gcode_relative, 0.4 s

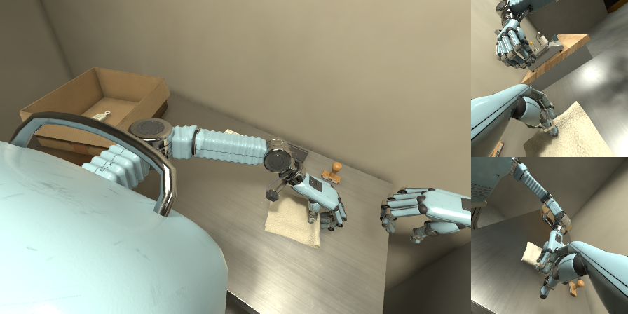R 560 -316 1039, 1 0 -100, 7 100 0, 31, tips 16 65 127, 25 113 127, 7 113 127, -11 114 123, -28 117 106. L 567 -156 925, 0 0 -100, -25 97 0, 16, tips 17 -74 127, 25 -106 127, 6 -106 127, -11 -105 122, -28 -108 106. Camera 135 -91 1462, 66 33 -68, 51 -85 9

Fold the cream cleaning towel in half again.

T1 G91 G1 X0.0 Y0.0 Z0.0 A0.0 B0.0 C0.0 S31.6
T2 G91 G1 X-0.7 Y3.8 Z-2.8 A0.0 B0.0 C0.0 S8.4
T2 M100 (thumb) -0.8 -2.8 -2.0
T2 M100 (index) 0.0 6.8 0.1
T2 M100 (middle) 0.0 6.5 1.3
T2 M100 (ring) 0.0 2.5 0.1
T2 M100 (little) -0.1 2.3 0.0
